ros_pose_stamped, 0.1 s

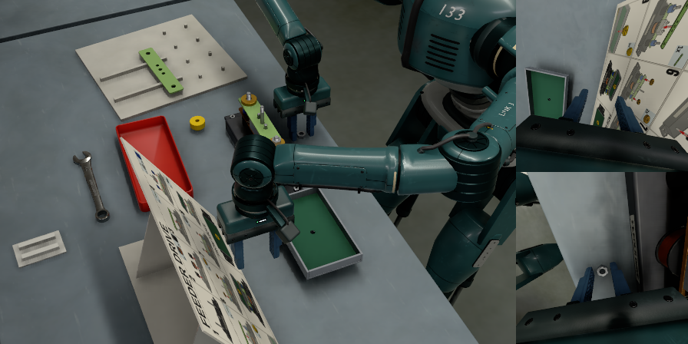R 295 -150 12, -1 0 -100, 100 -8 -1, 30. L 584 222 151, 0 -1 -100, 100 -8 0, 50. Base. Camera 933 973 1128, -31 -65 -69, -90 44 -2
right_pose: {position: {x: 0.2946, y: -0.1499, z: 0.0122}, orientation: {x: -0.735, y: -0.678, z: 0.003, w: 0.004}}
right_gripper: {position: 0.0299}
left_pose: {position: {x: 0.5836, y: 0.2222, z: 0.1510}, orientation: {x: 0.736, y: 0.677, z: -0.005, w: 0.002}}
left_gripper: {position: 0.0503}
base: {forward: 0.0000, left: 0.0000, turn_left: 0.000}

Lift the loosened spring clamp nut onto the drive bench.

right_pose: {position: {x: 0.2953, y: -0.1506, z: 0.0132}, orientation: {x: -0.735, y: -0.678, z: 0.003, w: 0.005}}
right_gripper: {position: 0.0301}
left_pose: {position: {x: 0.5842, y: 0.2222, z: 0.1510}, orientation: {x: 0.736, y: 0.677, z: -0.005, w: 0.002}}
